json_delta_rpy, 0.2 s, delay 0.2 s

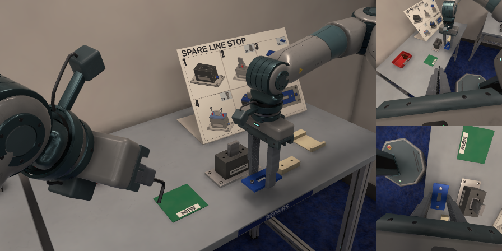R 435 -255 55, 0 0 -100, 95 -31 0, 47. L 437 105 284, 18 -68 -71, -97 -26 0, 4. Base. Camera 122 359 586, 57 -65 -49, -77 -64 -5

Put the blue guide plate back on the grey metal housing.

{"right": {"position": {"x": 7.0, "y": -2.0, "z": 26.3}, "grip": 0.29}, "left": {"grip": 0.00}}
